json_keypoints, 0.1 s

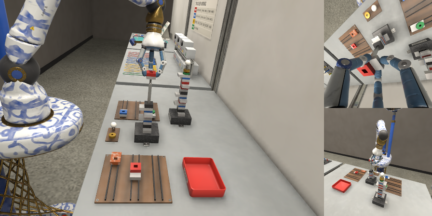R 487 99 273, -1 -28 -96, 87 48 -14, 27, tips 0 -26 147, 13 7 145, -21 12 147. Base. Camera 441 -706 513, 12 89 -43, 99 -8 10
{"arm": {"points": [488.1, 132.4, 388.1, 466.9, 87.9, 276.2, 507.7, 110.4, 269.5], "thumb": [0.0, -25.9, 147.2], "index": [12.5, 6.8, 145.4], "middle": [-21.2, 12.4, 147.2]}, "base": [0.0, 0.0, 0.000]}

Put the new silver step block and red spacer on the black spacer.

{"arm": {"points": [487.5, 128.1, 382.9, 473.0, 87.2, 269.9, 500.7, 102.5, 265.3], "thumb": [-1.0, -5.8, 139.1], "index": [5.2, 0.1, 141.1], "middle": [-4.0, -7.0, 135.3]}, "base": [0.2, 0.0, 0.000]}
